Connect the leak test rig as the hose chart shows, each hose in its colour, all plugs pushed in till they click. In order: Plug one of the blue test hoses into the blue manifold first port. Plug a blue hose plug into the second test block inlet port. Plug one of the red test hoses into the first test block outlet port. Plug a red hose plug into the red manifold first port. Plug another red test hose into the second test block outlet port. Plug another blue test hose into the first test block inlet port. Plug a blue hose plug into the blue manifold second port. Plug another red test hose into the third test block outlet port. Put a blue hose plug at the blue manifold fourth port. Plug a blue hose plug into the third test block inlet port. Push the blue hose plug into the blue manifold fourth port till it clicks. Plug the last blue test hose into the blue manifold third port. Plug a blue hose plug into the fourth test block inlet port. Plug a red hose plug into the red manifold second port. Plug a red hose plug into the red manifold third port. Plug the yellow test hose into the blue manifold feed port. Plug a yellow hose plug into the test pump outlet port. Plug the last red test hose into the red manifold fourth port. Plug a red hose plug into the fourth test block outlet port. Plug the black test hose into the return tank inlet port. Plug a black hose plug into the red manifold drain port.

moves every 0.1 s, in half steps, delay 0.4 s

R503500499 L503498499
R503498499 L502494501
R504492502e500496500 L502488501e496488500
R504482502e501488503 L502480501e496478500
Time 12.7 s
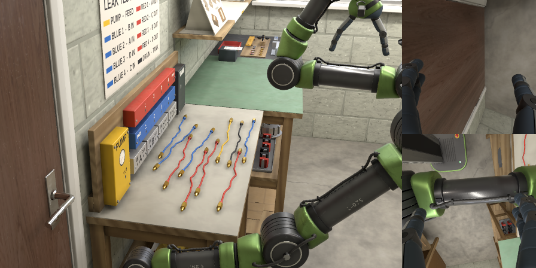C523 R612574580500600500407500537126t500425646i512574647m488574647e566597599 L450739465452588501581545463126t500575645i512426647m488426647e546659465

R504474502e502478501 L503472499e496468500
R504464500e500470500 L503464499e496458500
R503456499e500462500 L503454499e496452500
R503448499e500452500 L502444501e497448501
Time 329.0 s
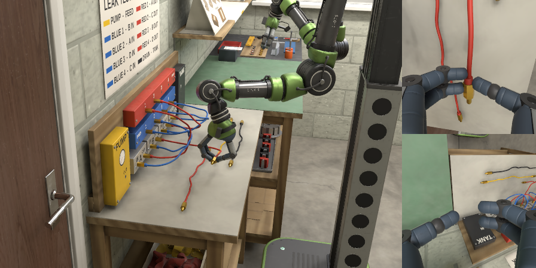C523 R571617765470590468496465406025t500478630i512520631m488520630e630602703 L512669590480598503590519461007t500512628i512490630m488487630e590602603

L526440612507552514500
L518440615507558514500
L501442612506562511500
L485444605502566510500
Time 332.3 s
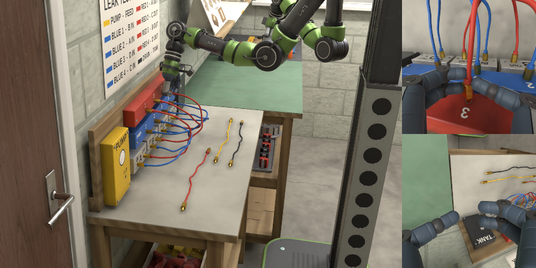C523 R571617765470590468496465406025t500478630i512520631m488520630e630602703 L472640662498596527467525409006t500511627i512489631m488487631e556590626

L487498499
L485498500
L482498501
L481498503
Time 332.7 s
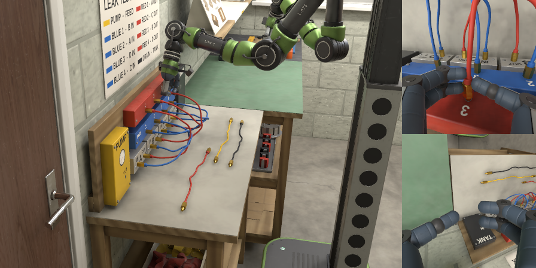C523 R571617765470590468496465406025t500478630i512520631m488520630e630602703 L471640662498596527467525409006t500511627i512489631m488487631e556589626

L480498502
hold
hold
hold
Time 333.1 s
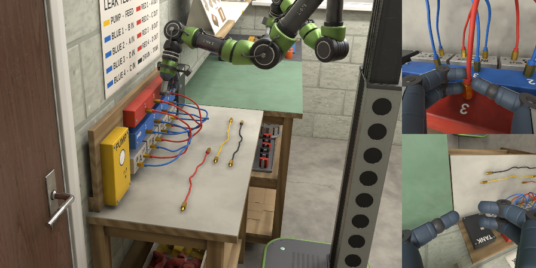C523 R572617765469590468496465406025t500478630i512520631m488520630e630602703 L470640662498596527467525409006t500511627i512489631m488487631e554588626

hold
R492506494501504498500 L494498498
R487516490501512498500 L504498495
R478536481502522496500 Lt500494496i500507495m500508495
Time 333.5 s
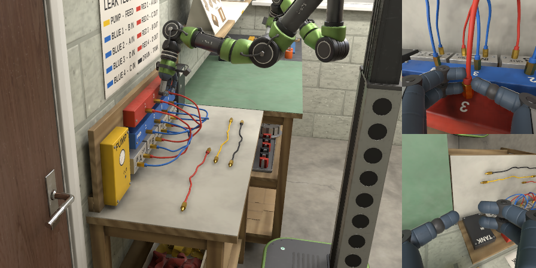C523 R572617765469590468496465406025t500478630i512520631m488520630e630602703 L469640663498596527467525409006t500511627i512489631m488487631e553588627

R469552476502534494500 L504498495t500503500i500498498m500500498
R461568470504544491500 L508492492t500509502i500492499m500494499
R458578466502552490500 L513484490t500510503i500492499m500494500
R454584465502558490500 L525474483t500509503i500492500m500494500
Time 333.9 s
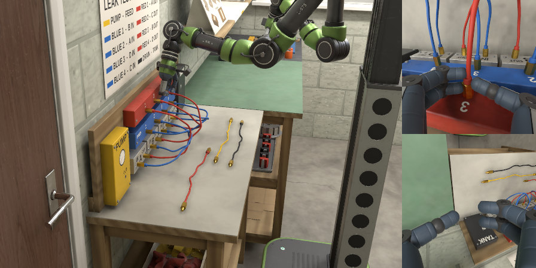C523 R570619764469590469492465407025t500478630i512520631m488520630e630602703 L469640663497596527467525409006t500511627i512489631m488487631e554588627

R454588460500560489500 L541472476500498500500t500504501i500496500m500497500
R454594460498562488500 L558480466500492500500t500501500i500499500m500499500
R454596460498562488500 L574492456499486497500
R455594454497562488500 L583514445499476497500
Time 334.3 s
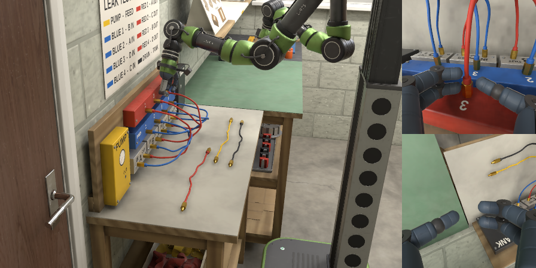C523 R563631759467592479466467412025t500478630i512520631m488520630e636601701 L470638662497596527467525409020t500519629i512482630m488482630e555589626

R453588447496560489500 L586532437499466497500
R450580439493560491500 L582548433499456497500
R448574434493562491500 L570554435498450495500
R447566427492562492500 L558556438498444495500
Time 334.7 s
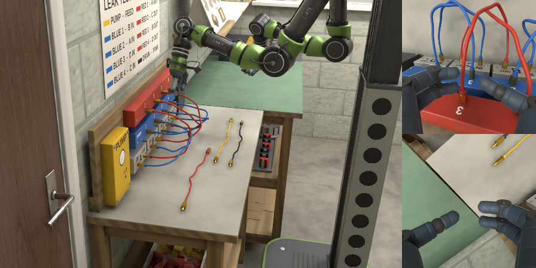C523 R555648753468594490434471431025t500478630i512520631m488520630e637602705 L480635656496596527472525407025t500522629i512480630m488480630e562594622

R448562419491562496500 L547556442498442495500
R452554414488562497500 L540556448500440496500
R456548411487562499500 L538556453502440496500
R462540412486558496500 L538554458504440500500
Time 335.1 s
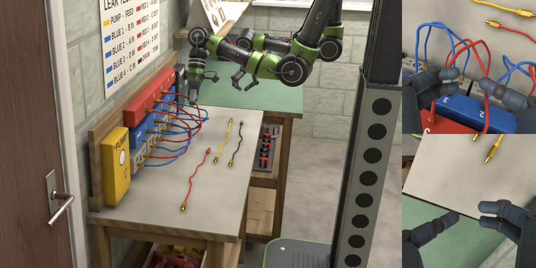C523 R546662743472596498412474460025t500478630i512520631m488520630e630603710 L493643645491597524498524403025t500522629i512480630m488480630e576599615

R468534414487552494500 L538554462506440502500
R478522431489540495500 L537550466506438502500
R486512452491528496500 L536548472506438501500
R491504474494516498500 L535548476505436498500
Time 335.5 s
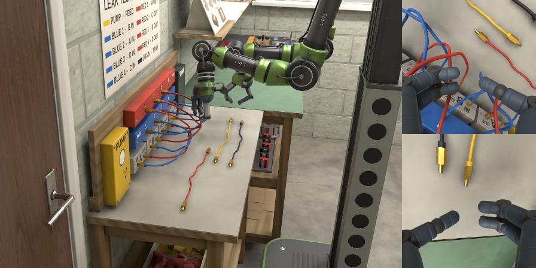C523 R538672728474597503403475496025t500478630i512520631m488520630e621603713 L500653636485597520533524409025t500522629i512480630m488480630e583601611

L533548479506434496500
L534548482505432493500
L534546482505432493500
L533542484504436491500
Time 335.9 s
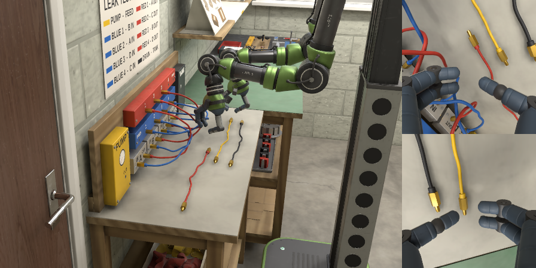C523 R534676717479598504404478519025t500478630i512520631m488520630e614602713 L506662630477596517563528428025t500522629i512480630m488480630e589602608

L532536488502444490500
L524528491500456489500
L516520494501470492500
hold
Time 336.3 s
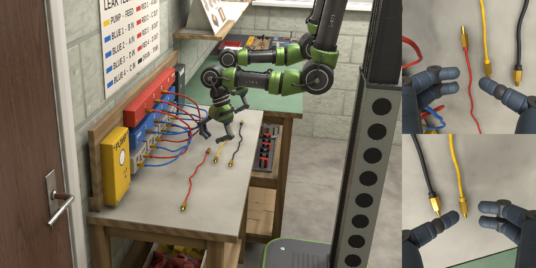C523 R534676716479598503405479521025t500478630i512520631m488520630e613602713 L511671627475596510587527459025t500522629i512480630m488480630e592603607

L505504498501494498500
hold
hold
hold
